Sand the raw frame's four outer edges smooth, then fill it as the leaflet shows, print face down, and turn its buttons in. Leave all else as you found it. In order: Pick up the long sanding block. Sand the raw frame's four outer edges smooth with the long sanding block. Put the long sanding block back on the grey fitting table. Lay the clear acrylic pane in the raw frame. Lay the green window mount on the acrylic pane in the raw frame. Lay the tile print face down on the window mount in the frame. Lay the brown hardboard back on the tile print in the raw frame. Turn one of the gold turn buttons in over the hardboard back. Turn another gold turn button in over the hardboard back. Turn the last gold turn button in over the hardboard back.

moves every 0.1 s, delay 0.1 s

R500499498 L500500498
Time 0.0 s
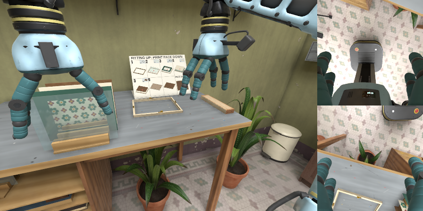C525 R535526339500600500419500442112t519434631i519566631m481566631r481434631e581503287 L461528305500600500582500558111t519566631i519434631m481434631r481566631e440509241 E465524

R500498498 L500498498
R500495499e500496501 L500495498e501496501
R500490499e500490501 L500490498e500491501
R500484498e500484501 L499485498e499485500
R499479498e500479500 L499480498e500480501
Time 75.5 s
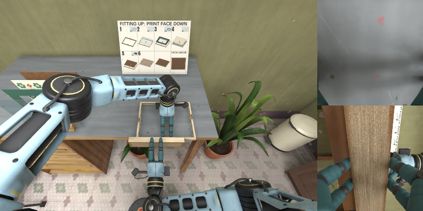C552 R499638309501500600500400500047t519468631i519532630m481532630r481468631e570614257 L512639341500600500500500400111t519590617i519412618m481412618r481590616e451558304 E500551

R563499504
R573499504 Lt500523470
R574499505
R552498505
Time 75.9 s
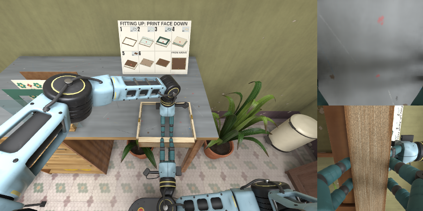C552 R514638309500501600500400501047t519468631i519532630m481532630r481468631e586610256 L512639341500600500500500400111t519590617i519412618m481412618r481590616e451558303 E500551

R507498505 Lt500523469
R464499505
R437499506 Lt500523468
R426498506
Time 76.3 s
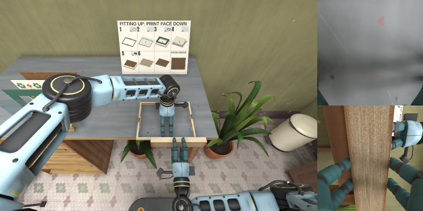C552 R521638309500500600500400500047t519468631i519532630m481532630r481468631e591608255 L512639341500600500501500400111t519590617i519412618m481412618r481590616e450558304 E500551

R424498505
R447497505
R492498504i501467489m501466488
R536498504
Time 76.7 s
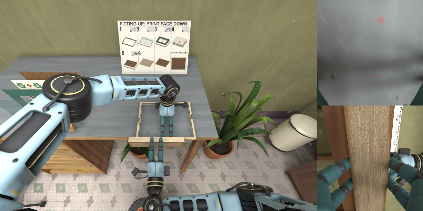C552 R499638309501500600500400500047t519468631i519532630m481532630r481468631e571614255 L512639341501600500500500400111t519590617i519413618m481412618r481590616e451558304 E500551

R563499504t499522494i501467488
R573499504 Lt501523468
R574499504 Lt501523469
R552498505
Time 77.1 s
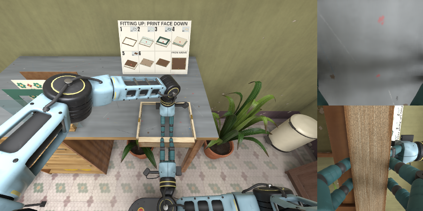C552 R515638309500501600500400501047t518468631i519532630m481532630r481468631e586611253 L512639341500600500500500400111t519590617i519413618m481412618r481590616e451558303 E500551

R507498505
R463498506
R437498505
R426498505
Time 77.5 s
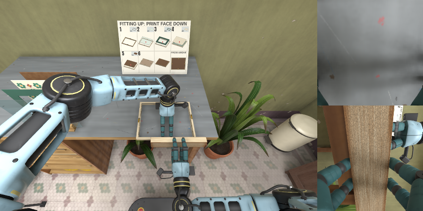C552 R521638309500500600500400500047t518468631i519532630m481532630r481468631e591609252 L512639341500600500501500400111t519590617i519412618m481412618r481590616e450558304 E500551

R424498505 Lt500523468
R446498505
R492498505
R536498504
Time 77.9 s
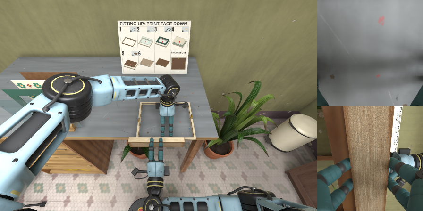C552 R499638309501500600500400500047t518468631i519532630m481532630r481468631e571615252 L512639341500600500500500400111t519590617i519412618m481412618r481590616e451558304 E500551

R563499504
R573499504
R575499505 Lt501523468
R552498505 Lt501523469
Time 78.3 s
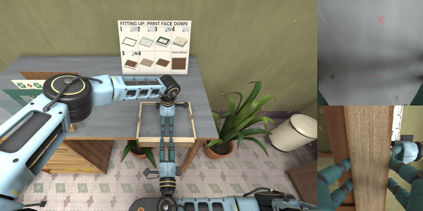C552 R515638309500501600500400501047t518468631i519532630m481532630r481468631e586612250 L512639341500600500500500400111t519590617i519413618m481412618r481590616e451558303 E500551

R507499505
R463499505
R437499505
R427498505
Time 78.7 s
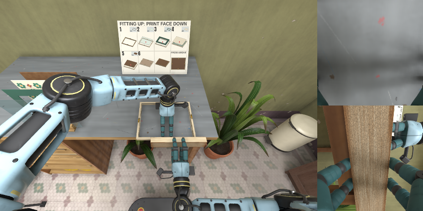C552 R521638309500500600500400500047t518468631i519532630m481532630r481468631e591609249 L512639341500600500501500400111t519590617i519412618m481412618r481590616e450558304 E500551

R425497505
R446497505 Lt500523468
R492498505
R536498504
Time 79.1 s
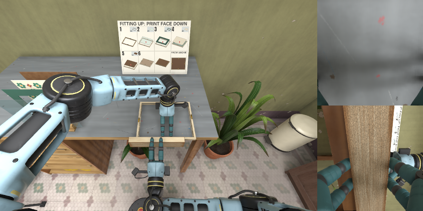C552 R499638309501500600500400500047t518468631i519532630m481532630r481468631e571616249 L512639341500600500500500400111t519590617i519412618m481412618r481590616e451558304 E500551

R563499504
R573499504
R574499505
R552498505 Lt500523468
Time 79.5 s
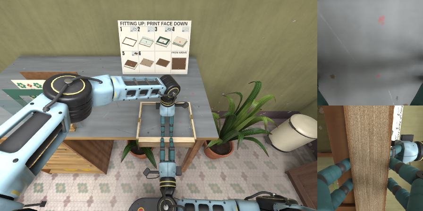C552 R515638309500501600500400501047t518468631i519532630m481532630r481468631e586612248 L512639341500600500500500400111t519590617i519413618m481412618r481590616e451558303 E500551

R507498505 Lt500523469
R463499505
R436499505
R426498506
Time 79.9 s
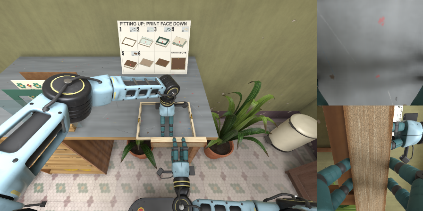C552 R521638309500500600500400500047t518468631i519532630m481532630r481468631e591610247 L512639341500600500501500400111t519590617i519412618m481412618r481590616e450558304 E500551

R425497506
R447497505
R492498504 Lt500523469
R525498504 Lt500523468
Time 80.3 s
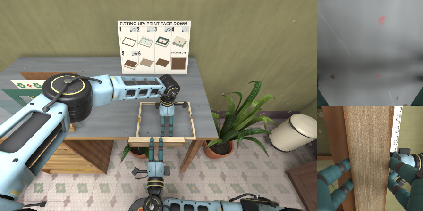C552 R499638309501500600500400500047t518468631i519532630m481532630r481468631e571616247 L512639341500600500500500400111t519590617i519412618m481412618r481590616e451558303 E500551

R529498504
Lt500524467
hold
Lt500524467
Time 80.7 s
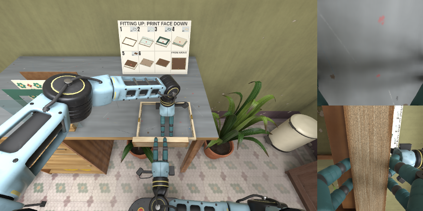C552 R505638309500501600500400501047t518468631i519532630m481532630r481468631e577615246 L512639341501600500500500400111t519590617i519412618m481412618r481590616e451558303 E500551

hold
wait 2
R503499505
R521499505
R545500505
